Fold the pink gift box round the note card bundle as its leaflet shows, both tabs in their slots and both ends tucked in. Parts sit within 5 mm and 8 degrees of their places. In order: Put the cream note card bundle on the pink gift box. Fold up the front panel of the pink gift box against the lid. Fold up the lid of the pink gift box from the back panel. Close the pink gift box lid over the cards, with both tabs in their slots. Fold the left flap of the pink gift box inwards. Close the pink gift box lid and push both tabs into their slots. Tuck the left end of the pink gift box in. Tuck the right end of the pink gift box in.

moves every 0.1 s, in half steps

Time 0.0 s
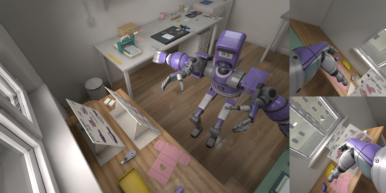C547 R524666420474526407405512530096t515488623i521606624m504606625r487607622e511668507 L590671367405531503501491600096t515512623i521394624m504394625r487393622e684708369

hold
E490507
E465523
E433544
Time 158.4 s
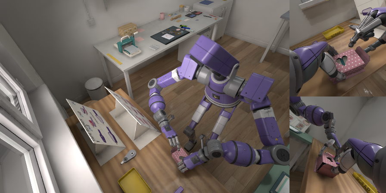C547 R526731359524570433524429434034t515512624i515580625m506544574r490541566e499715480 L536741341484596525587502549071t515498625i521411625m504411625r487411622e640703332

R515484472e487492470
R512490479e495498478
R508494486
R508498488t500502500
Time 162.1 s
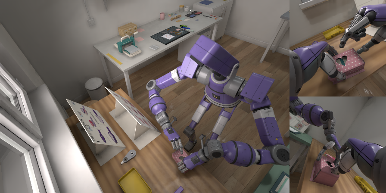C547 R529729354524571433524429433036t514510624i515580625m506544574r490541566e497712474 L536741341484596524587502549071t515498624i521411625m504411625r487411622e640703332

R504504491t501504500
R505504494t501505500
R505506494t500506500
R504504495
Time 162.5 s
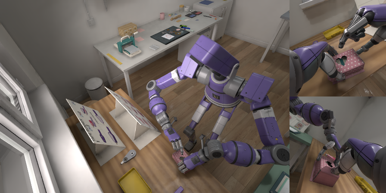C547 R529729353523571434524430433037t515510624i515580625m506544574r490541566e497713473 L536741341484596524587502549071t514497624i521411625m504411625r487411622e640703332

R499500502504500500500t501507500 Lt503486500m501504500
R493496510510500502500t501507500
R489496519517500506500t501506500
R483502527524500509500
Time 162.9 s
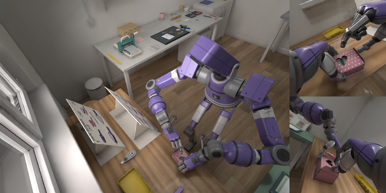C547 R528729355522577440526436428031t515516624i515580625m506544574r490541566e496711474 L536741341484596524587502549071t515497624i521411625m504411625r487411622e640703332

R480506528528500511500t500499500
R481508527528500511500t500497500
R487504518519500506500
Rt500498500
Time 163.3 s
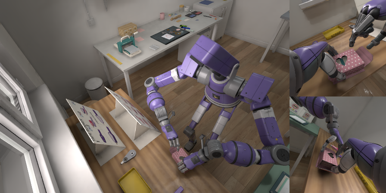C547 R524730361516588455529452417032t515515624i515580625m506544574r490541566e493706475 L536741341484596524587502549071t516498624i521411625m504411625r487411622e640703332

R499502502502500501500
hold
Lt499486500
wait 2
R497506501
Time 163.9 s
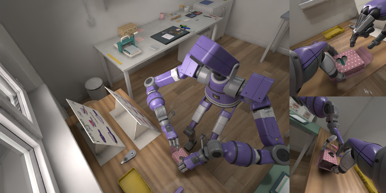C547 R524731361516588456530453417033t515514624i515580625m506544574r490541566e493706475 L536741341484596524587502549071t516497624i521411625m504411625r487411622e640703332

R494512504500498500500
R497514501
R502512495500498500500
R506512492
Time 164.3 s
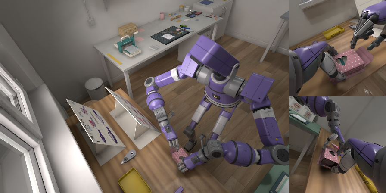C547 R523733362516588456530453417033t515514624i515580625m506544574r490541566e493707475 L536741341484596524587502549071t515497624i521411625m504411625r487411622e640703332

R503510493
R505512494496500498500
R505514494489500495500t500501500
R504518495482500492500t500503500
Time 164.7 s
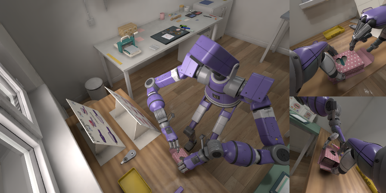C547 R524735360517587453530450419038t514509624i515580625m506544574r490541566e494708475 L536741341484596524587502549071t514497624i521411625m504411625r487411622e640703332

R504520500476500491500t501506500
R502520501472500489500t501508500
R499520502472500489500t502507500
R499520502477500492500 Lt502486500m500504500
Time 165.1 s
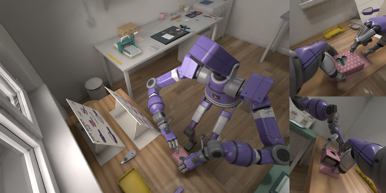C547 R525739360523575438527434430032t515514624i515580625m506544574r490541566e499714479 L536741341484596524587502549071t514497624i521411625m504411625r487411622e640703332

R498522504481500494500
R498516504486502496500
R499506502495504498500t500498501
R497490503498514499500t500496501e489484515
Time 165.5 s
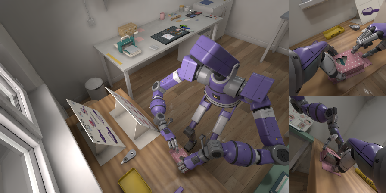C547 R524741360525568431524427436028t516518624i515580625m506544574r490541566e507723481 L536741341484596524587502549071t515497624i521411625m504411625r487411622e640703332

R495478506496528498500t500496501e457444522
R490474517494534499500t499496500e436412519
R482478529494536499500t499497500e445414519
R483490523496524498500e474452514
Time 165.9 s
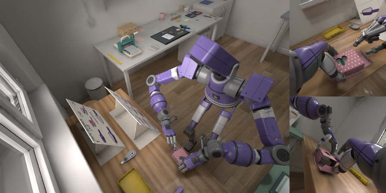C547 R521736364508566425508425435033t515513625i515580625m506544574r490541566e496708486 L536741341484596525587502549071t515498624i521411625m504411625r487411622e640703332

R493500510t500500499e495488506
Re500498500 L500502500
hold
hold
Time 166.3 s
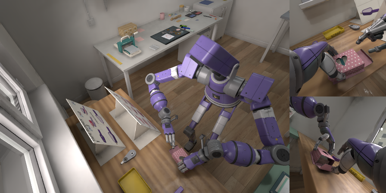C547 R520736365506565425505424435033t515514624i515580625m506544574r490541566e495706487 L536741341484596524587502549071t515498624i521411625m504411625r487411622e640703332

hold
hold
R502506521497516501500t500505500i500495500
R504512539497532501500t500510500i500490500
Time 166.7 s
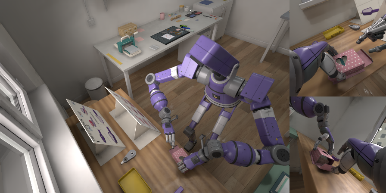C547 R520736367502565424502424435032t515514624i515579625m506544574r490541566e496706488 L536741341484596525587502549071t516498624i521411625m504411625r487411622e640703332

R501518536498538499500t500512500i500488500
R496526523500536500500t500510500i500488500
R498526510500526500500t500509500i500488500
R502524501500518500500t500509500i500495500
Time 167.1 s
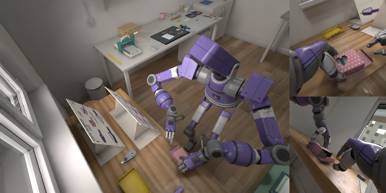C547 R520741372484564425486423437012t515527624i515565626m506544574r490541566e499710489 L536741341484596524587502549071t516498624i521411625m504411625r487411622e640703332

R502518496t500508500i501495500
R503514493t500501500i501496499
R505510489t500503499i501490498m500500498r500500498
R508508488t500501500i500499500m500500501r500499500
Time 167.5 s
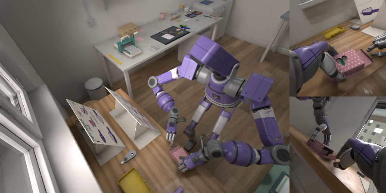C547 R520744371481564426484423438003t515533624i516558625m506544574r490541566e501713487 L536741341484596524587502549071t516498624i521411625m504411625r487411622e640703332

R508504488t500503499i500498499m501500500
R508502488t499499501i499504501m500500501r500500501
R508500488t499500500i500499500
R508500488t501504499i501495499m500500498r500501499
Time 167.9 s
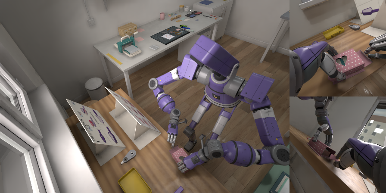C547 R522745369481564426484423438001t515534624i516557625m506544574r490540566e501715485 L536741341484596524587502549071t516497624i521411625m504411625r487411622e640703332

R506498487t502511497i502490497m500500497r500500497 Lt499486500
R506496487t500500501i499503501m500500501r500500501
R507494490i499507502m500500502
R508492488t500495502i498509502r500500502
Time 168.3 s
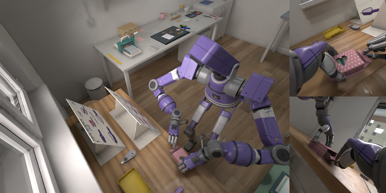C547 R523744366481564426484423438000t514536624i516557625m506544574r490540566e501716482 L536741341484596524587502549071t515497624i521411625m504411625r487411622e640703332

R507492485t501497501i499506501
R507492485t500499500
R508494488
R507494490500504500500t500501499
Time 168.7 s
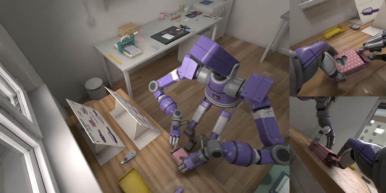C547 R525742363481564426484423438004t514533625i515562626m506544574r490540566e501718479 L536741341484596524587502549071t515497624i521411625m504411625r487411622e640703332

R507494490500514500500i500499500
R506496492500526500500
R505496494500532500500t501501500i500498500
R504496495500534500500t501504499i501495499
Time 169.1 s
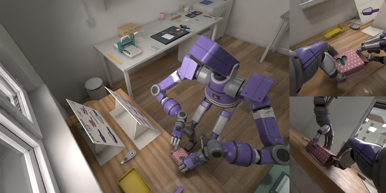C547 R526741362469564430474423441004t514533624i515562626m506544574r490540566e506724474 L536741341484596524587502549071t515497624i521411625m504411625r487411622e640703332

R502496495500534500500t502509498i502490497m500500497r500500497
R502496495500536500500t502513496i502488496
R504496495499536502500t502510497i501492497m500500497r500500497
R503498497501532503500t502507498i500496499m500500497r500500497
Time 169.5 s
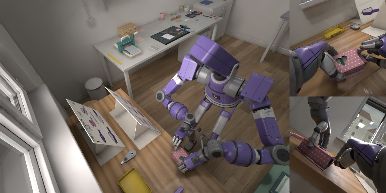C547 R526740361452564440460423450000t513538623i516555624m507544571r490540563e516733466 L536741341484596524587502549071t515497624i521411625m504411625r487411622e640703332

R503498499500520500500t502503499m500500497r500500497
R501500498m500500497r500500497
Rm500500497r500500497
Rt502501500i500499500m500500497r500501498
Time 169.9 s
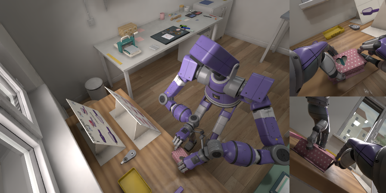C547 R526740361447564445455423454000t513538623i516555624m507544568r490540560e520735462 L536741341484596524587502549071t515497624i521411625m504411625r487411622e640703332

Ri500500499m500500498
R498496499t502499500i500502500m500500501r500501502
R496490498t502496501i499505501m500498504r500499505
R496488498500496500500t502494501i499507501m500498505r500499506
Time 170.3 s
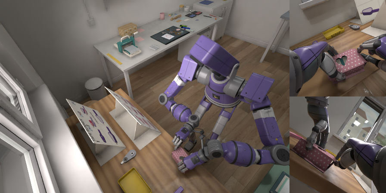C547 R526740361447564445455423454000t514536623i516556624m507544567r490541560e519735462 L536741341484596524587502549071t515497624i521411625m504411625r487411622e640703332

R498492499500492500500t501495501i499506501m500499504r500499505
R501496498500488500500r500500503
R505498494500484500500t502499500m500500502
R507500490500484500500m500500502
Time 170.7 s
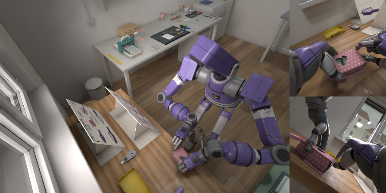C547 R526738360452564440460423450007t513530625i515562625m507543572r490540566e516733464 L536741341484596524587502549071t514498624i521411625m504411625r487411622e640703332

R505500489500486500500 Lt502486501
R505500489m499501501
R506502492t504501500
hold
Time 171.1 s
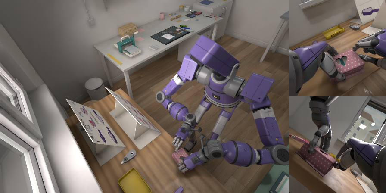C547 R527738358456564437463423447008t513530624i515563625m506543574r490540566e514732464 L536741341484596524587502549071t514498624i521412625m504411625r487411622e640703332

R501502498500496500500t505501500
R493500510500488500500t506501500
R486500522500478500500
R484498526500472500500t504501500
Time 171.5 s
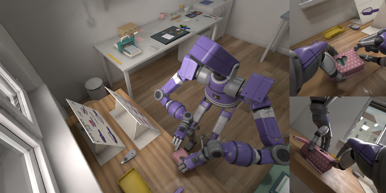C547 R526738360461564434468423444007t518531624i515563625m506543574r490540566e510728470 L536741341484596525587502549071t515498624i521411625m504411625r487411622e640703332

R484496526500468500500t499500500
R486494520499468497500t497500500
R488494517499470497500
R493496510500482500500
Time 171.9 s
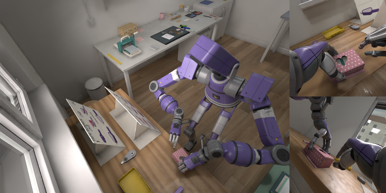C547 R524737365478564426481423439007t516531624i515563625m506543574r490540566e501717481 L536741341484596525587502549071t515498625i521411625m504411625r487411622e640703332

hold
hold
hold
R494482513505496498500t500497500i500503500 Lt501489500i499506500m500503500
